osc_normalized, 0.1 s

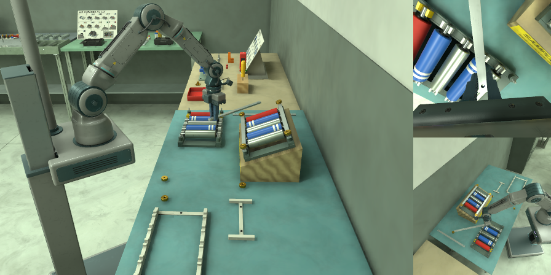R 601 0 958, 0 0 -100, 14 -99 0, 15. Base. Camera -189 -1313 1637, 44 77 -46, 86 -51 -3

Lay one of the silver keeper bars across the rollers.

[-0.080, 0.014, -0.001, 0.000, 0.000, 0.115, 1.00, 0.000, 0.000, 0.000]
